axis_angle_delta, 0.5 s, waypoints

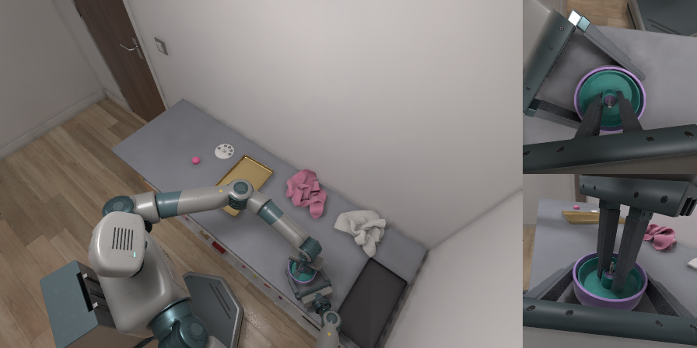R 565 -221 27, 25 92 -31, 96 -26 0, 123. L 564 -231 29, 0 0 -100, -50 87 0, 28. Base. Camera 234 -412 1283, 32 46 -83, 81 -58 -1

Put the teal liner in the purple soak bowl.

right position: 0.0 -0.1 0.0; rotation: -0.25 0.54 0.81 0.6; gripper: 11.2
left position: 0.0 0.0 -0.6; rotation: -0.68 0.73 0.07 0.4; gripper: 1.8
base: 0.0 0.0 0.0
